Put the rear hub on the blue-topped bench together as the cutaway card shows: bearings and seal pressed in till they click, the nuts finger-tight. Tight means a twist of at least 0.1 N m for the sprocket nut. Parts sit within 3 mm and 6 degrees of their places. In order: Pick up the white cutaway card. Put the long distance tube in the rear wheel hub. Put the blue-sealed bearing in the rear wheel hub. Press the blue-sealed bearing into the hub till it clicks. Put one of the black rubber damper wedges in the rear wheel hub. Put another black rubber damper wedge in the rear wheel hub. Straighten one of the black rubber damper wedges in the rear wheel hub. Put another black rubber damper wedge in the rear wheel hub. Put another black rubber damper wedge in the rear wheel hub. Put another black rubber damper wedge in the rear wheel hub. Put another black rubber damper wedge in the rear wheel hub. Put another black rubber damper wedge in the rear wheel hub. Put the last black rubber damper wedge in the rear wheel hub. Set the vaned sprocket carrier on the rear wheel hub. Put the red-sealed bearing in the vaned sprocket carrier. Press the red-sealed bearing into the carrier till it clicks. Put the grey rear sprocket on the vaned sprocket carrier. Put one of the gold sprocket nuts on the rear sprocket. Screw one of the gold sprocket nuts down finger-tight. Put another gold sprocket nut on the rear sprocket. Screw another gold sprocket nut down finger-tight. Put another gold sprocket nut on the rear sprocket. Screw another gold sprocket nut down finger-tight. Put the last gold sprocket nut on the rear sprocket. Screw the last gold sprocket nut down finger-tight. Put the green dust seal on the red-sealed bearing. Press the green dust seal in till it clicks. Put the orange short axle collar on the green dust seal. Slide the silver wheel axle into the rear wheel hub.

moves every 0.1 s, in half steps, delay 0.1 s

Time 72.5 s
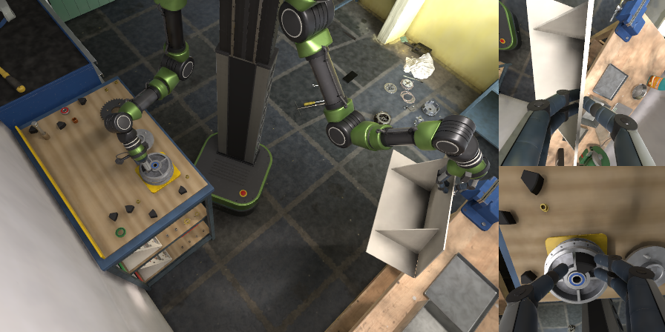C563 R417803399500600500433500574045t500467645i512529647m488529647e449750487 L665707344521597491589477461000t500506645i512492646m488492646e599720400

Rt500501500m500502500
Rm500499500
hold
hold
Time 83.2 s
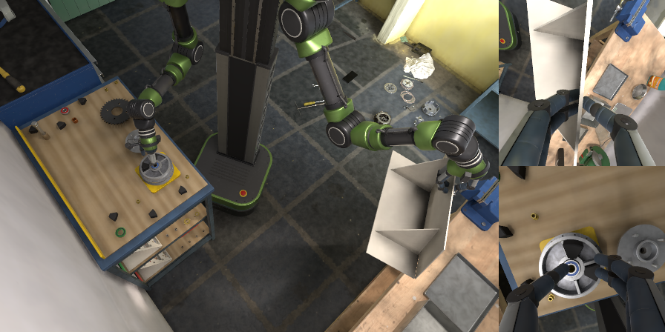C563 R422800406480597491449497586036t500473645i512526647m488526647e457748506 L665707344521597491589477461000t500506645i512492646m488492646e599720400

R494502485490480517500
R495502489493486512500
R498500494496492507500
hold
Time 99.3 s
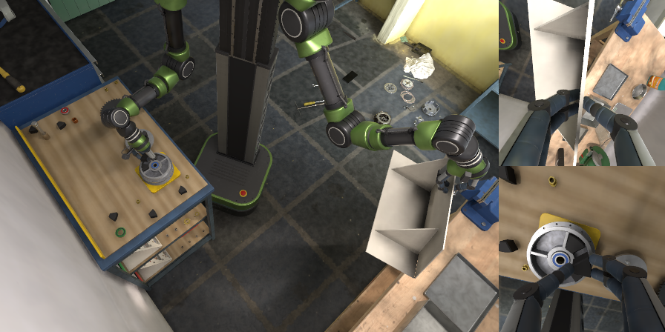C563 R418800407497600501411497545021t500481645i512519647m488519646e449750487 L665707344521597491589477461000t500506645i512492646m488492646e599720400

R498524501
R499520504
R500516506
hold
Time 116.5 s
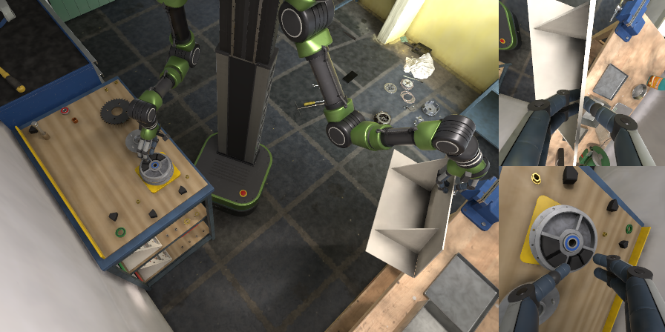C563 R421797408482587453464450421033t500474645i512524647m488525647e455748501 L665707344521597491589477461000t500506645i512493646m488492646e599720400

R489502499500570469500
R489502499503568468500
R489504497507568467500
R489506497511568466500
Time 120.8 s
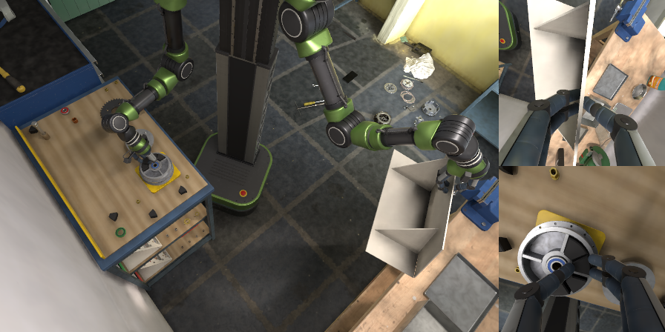C563 R417806407500600500408500539019t500481645i512517646m488517646e448750486 L665707344521597491589477461000t500506645i512493646m488492646e599720400

Rt500505499
hold
R499500502500502500500i500496499
R499500504500504500500
R499500504500506500500
R500500506500508500500
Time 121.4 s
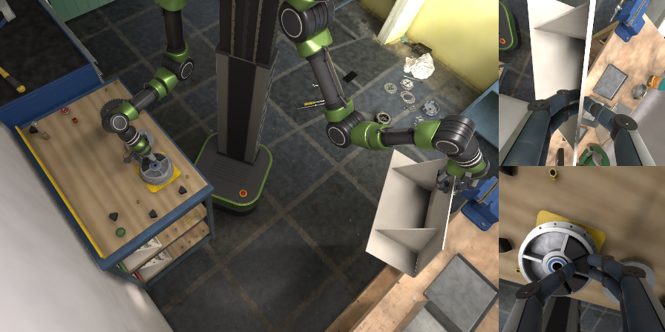C563 R418806407500600500409500541017t500483645i512516646m488517646e448750486 L665707344521597491589477461000t500506645i512493646m488492646e599720400

R500500506500510500500
R500502508500510500500
R500502506500508500500
Rt500504499m500496499
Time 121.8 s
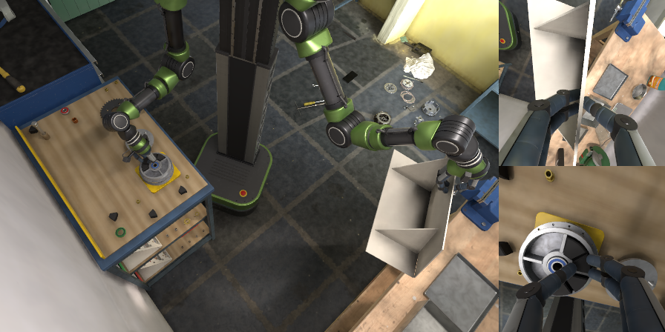C563 R418806407500600500411500546015t500484645i512515646m488516646e449750487 L665707344521597491589477461000t500506645i512493646m488492646e599720400

hold
hold
R500496506t500501500i500499500m500498500
R500488506500502500500t500499500i500501500m500501500
R500482506502508499500t500497500i500502500m500502500
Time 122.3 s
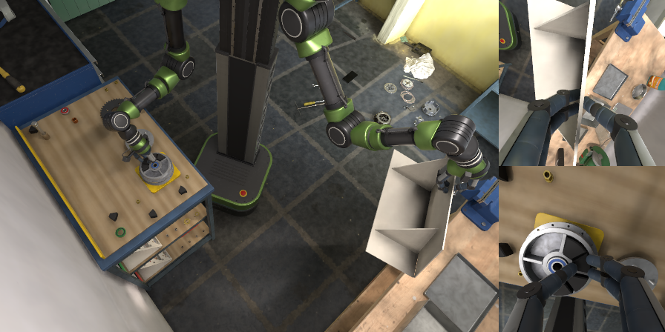C563 R418805407500600500412500547013t500485645i512515646m488515646e450750488 L665707344521597491589477461000t500506645i512493646m488492646e599720400

R499480504502514499500t500495500i500505500m500505500
R499484504504524501500t500487501i500513501m500513501
R498488507507534504500t500481501i500519501m500519501
R498492507508540506500m500516500
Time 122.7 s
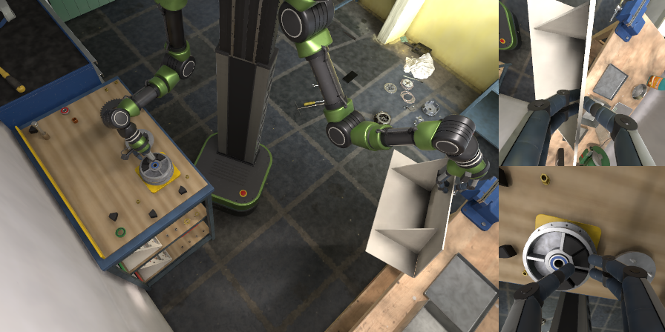C563 R418803408500600502415499553023t500479645i512520646m488520646e450750489 L665707344521597491589477461000t500506645i512493646m488492646e599720400

R498494509508542506500
R498496509507544504500
R496496509507544504500
R496496507507544504500
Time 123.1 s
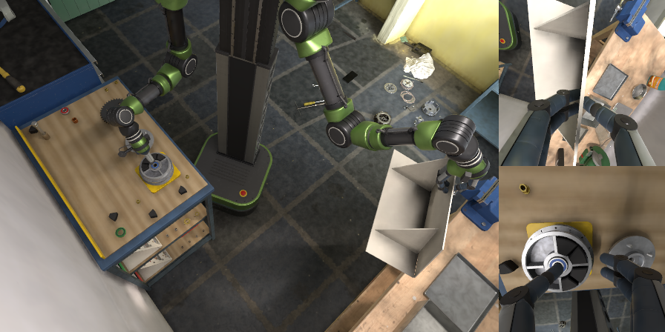C563 R418802409498600508435492575054t500464646i512535647m488535646e452749492 L665707344521597491589477461000t500506645i512493646m488492646e599720400

R496496509508544506500
R498496509508544506500
R498498509508544506500
R496496507507544504500
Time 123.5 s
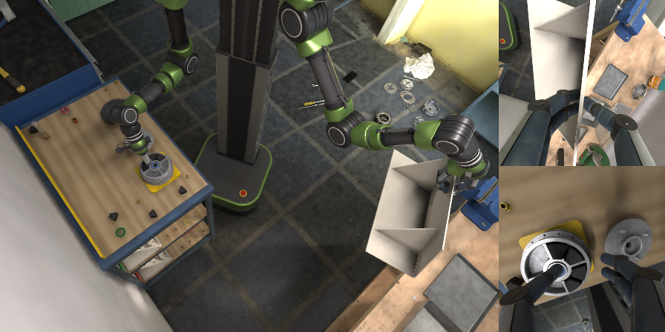C563 R417801410497599514455487588055t500464646i512535647m488536646e453749493 L665707344521597491589477461000t500506645i512493646m488492646e599720400

R496496507507544504500
R496496509508544506500
R496498509510542506500
R496498509507540504500
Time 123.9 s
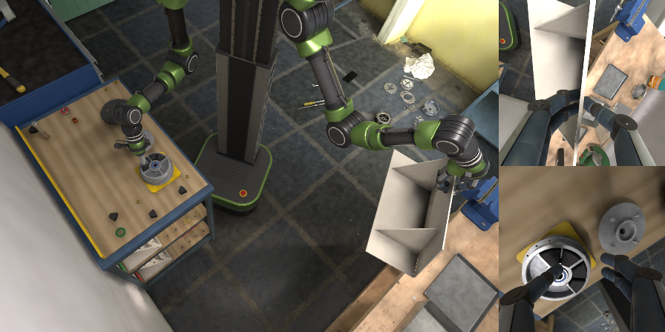C563 R417800411499598519480481596055t500464646i512535647m488536646e453749494 L665707344521597491589477461000t500506645i512493646m488492646e599720400

R498500507507536504500
R497504505505526503500
R497508505503516503500
R497508505501508502500
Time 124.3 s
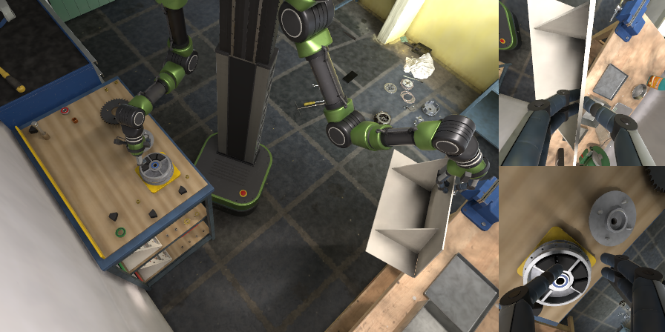C563 R417801412501597524503476597055t500464646i512535647m488536646e453749494 L665707344521597491589477461000t500506645i512493646m488492646e599720400

R499504504
hold
hold
R499502502
R498506501
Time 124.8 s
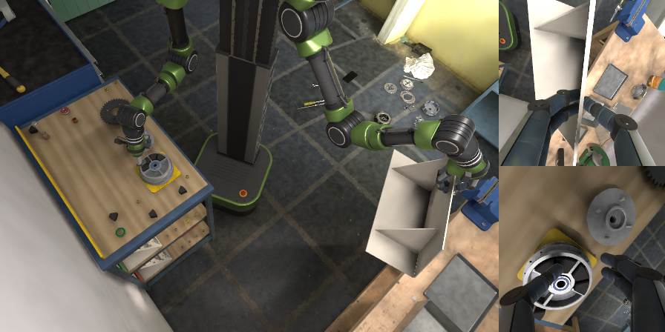C563 R417802412501597524506476597055t500464646i512535647m488536646e453749495 L665707344521597491589477461000t500506645i512493646m488492646e599720400

R498508501
R499508502
hold
R500502506
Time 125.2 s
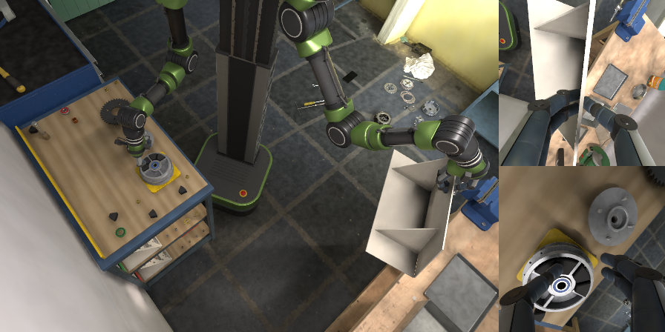C563 R417803412501597524506476597055t500464646i512535647m488536646e453749494 L665707344521597491589477461000t500506645i512493646m488492646e599720400

R498500509
R498500509
R498500509
R498502509
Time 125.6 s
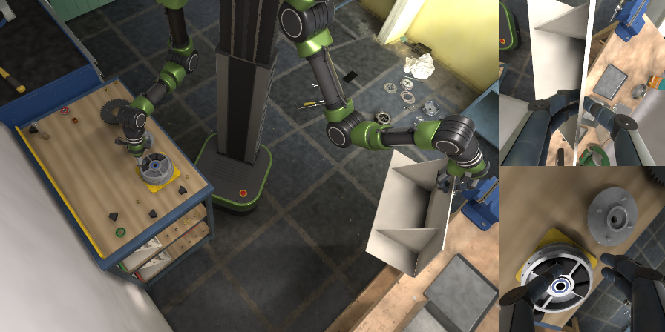C563 R417803413501597524506476597055t500463646i512535647m488536646e453749495 L665707344521597491589477461000t500506645i512493646m488492646e599720400

hold
R500502506
hold
hold
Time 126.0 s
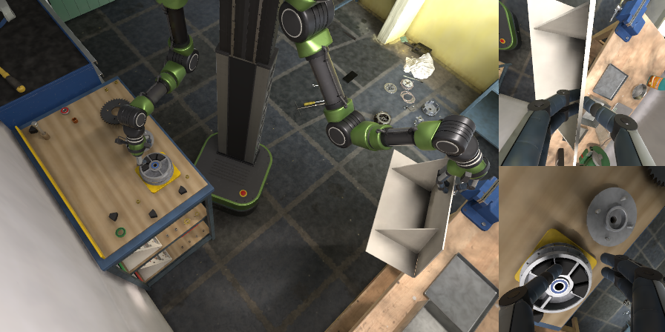C563 R417803413501597524506476597056t500462646i512535647m488536646e453749496 L665707344521597491589477461000t500506645i512493646m488492646e599720400

hold
R500500506
R500500508t500502500
hold
R499498502
R498496501
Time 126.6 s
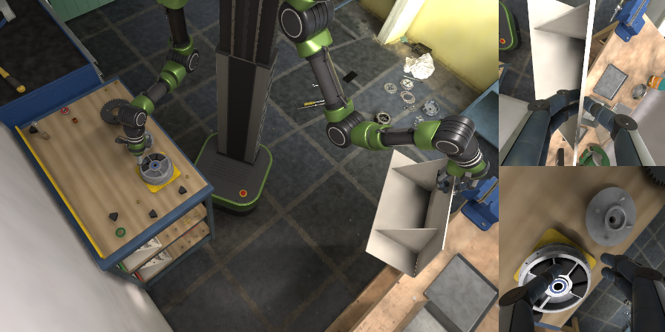C563 R417803414501597524506476597056t500462646i512535647m488536646e454749496 L665707344521597491589477461000t500506645i512493646m488492646e599720400

R498488499t500503499
R498482499
R498484499t500499500
hold
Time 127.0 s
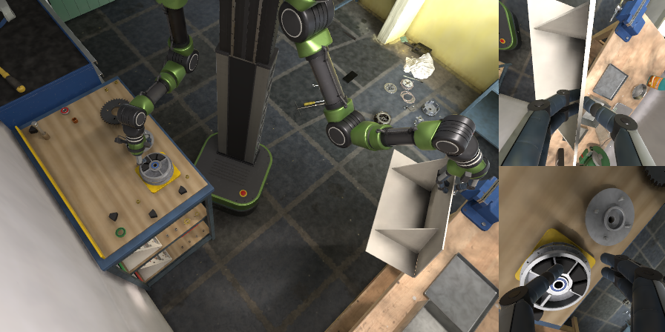C563 R417801413501597524506476597054t500465645i512535647m488536646e453749495 L665707344521597491589477461000t500506645i512493646m488492646e599720400

hold
hold
R499490502499492498500
R499480502499484498500
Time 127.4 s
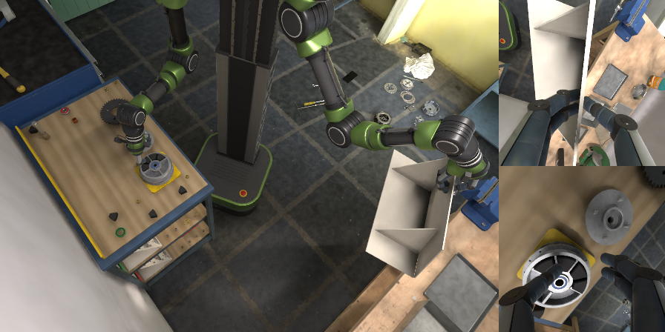C563 R417800413501597524505476597055t500463645i512535647m488536646e453749495 L665707344521597491589477461000t500506645i512493646m488492646e599720400

R501472502498466501500
R504472499498450501500
R509472495498436499500
R514474492498428499500
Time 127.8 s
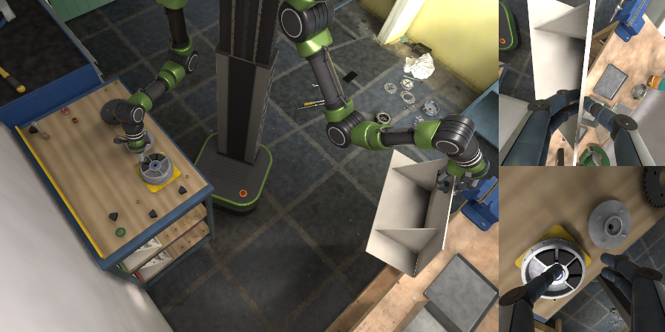C563 R417796413496597523484477596055t500463645i512535647m488536646e453749495 L665707344521597491589477461000t500506645i512493646m488492646e599720400

R518478489498424499500
R521484486497422497500
R522492483497422497500
R524496483497422497500
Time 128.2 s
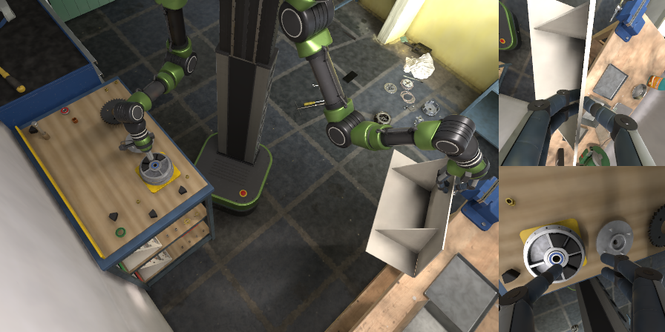C563 R421792410486598517438479575055t500463645i512535647m488536646e451749492 L665707344521597491589477461000t500506645i512493646m488492646e599720400

R524498483497424497500
R523498485499424496500
R523500485499424496500
R521500486499422496500
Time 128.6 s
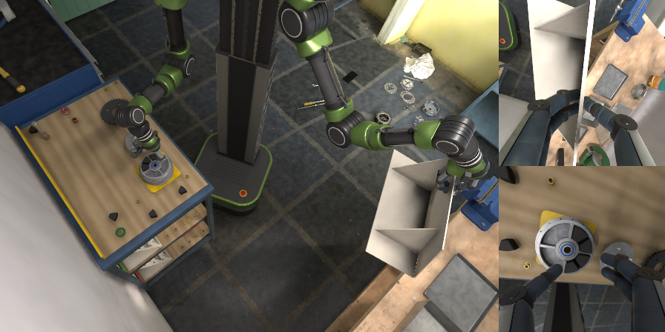C563 R425792407482598509412480544055t500463645i512535647m488536646e450750489 L665707344521597491589477461000t500506645i512493646m488492646e599720400

R523500485493424498500
R523500485485426500500
R523498485476428505500
R523498487473428508500
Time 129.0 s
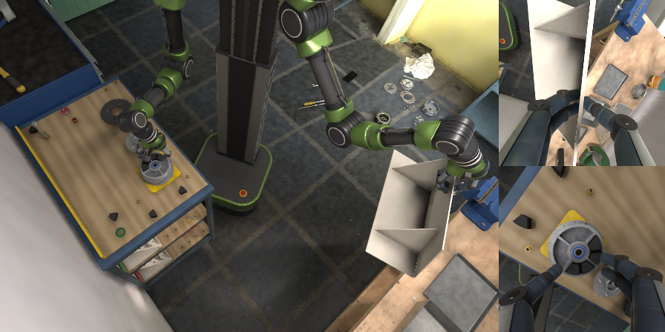C563 R430792402481598492402481495055t500463645i512535647m488536646e449750487 L665707344521597491589477461000t500506645i512493646m488492646e599720400

R523500487472430512500
R521502488473430516500
R521500488476428519500
R520500488479428521500
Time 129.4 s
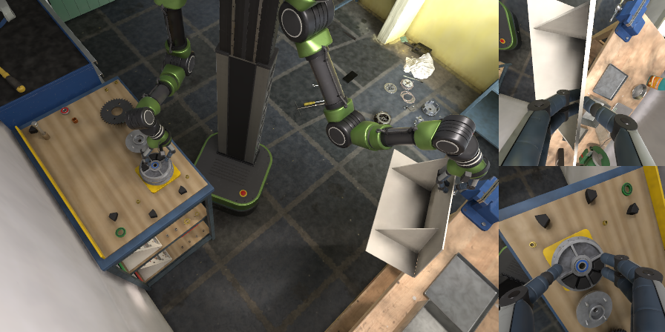C563 R433792400481594470412470463055t500463645i512535647m488536646e451749491 L665707344521597491589477461000t500506645i512493646m488492646e599720400

R520500488482428524500
R518500489486428525500
R516500489489428528500
R516500489491428527500
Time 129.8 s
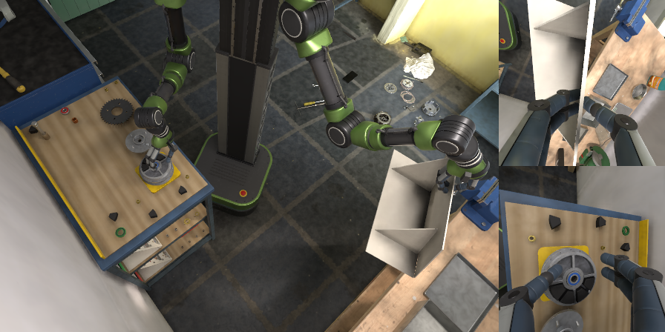C563 R437792397485587453442454433055t500463645i512535647m488536646e451749495 L665707344521597491589477461000t500506645i512493646m488492646e599720400

R516500489494428529500
R514500490498428530500
R514500490500430531500
R513500488504430530500
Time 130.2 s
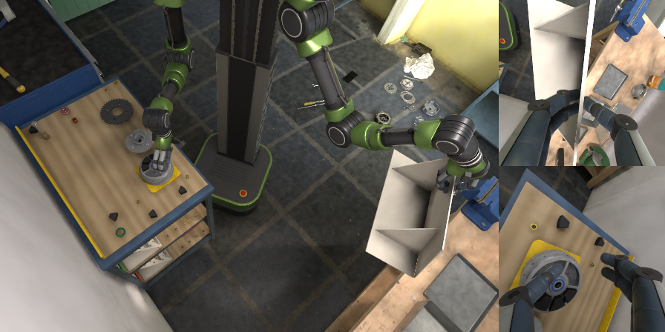C563 R440792394494583445491445417055t500463645i512535647m488536646e450749495 L665707344521597491589477461000t500506645i512493646m488492646e599720400

R513500488506430529500
R515500487511430530500
R515500487513430530500
R515500487516430529500
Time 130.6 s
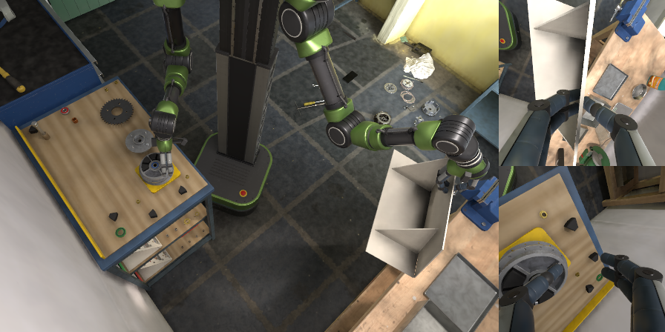C563 R443792391502586449536452420055t500463645i512535647m488536646e450750491 L665707344521597491589477461000t500506645i512493646m488492646e599720400

R515502485520430528500
R517504485526430526500
R518504482529432523500
R520506482533434522500
